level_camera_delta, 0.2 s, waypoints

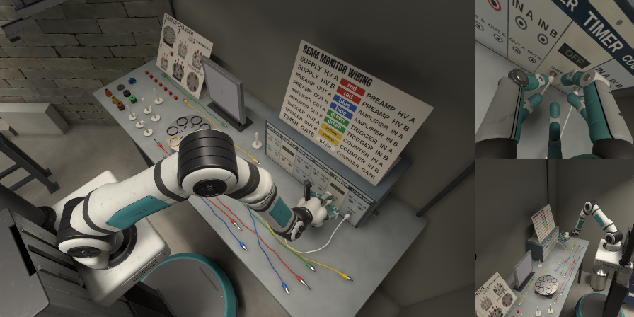R 241 937 433, 60 60 53, 49 25 -84, 42, tips 0 -29 147, 28 -9 147, 17 24 147, -17 23 147, -28 -9 146. Base. Camera 1064, -6 82 56, 100 7 0

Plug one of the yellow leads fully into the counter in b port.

R493491487499515501501t500500500i500500500m500500500r500500500l500500500 B500500500
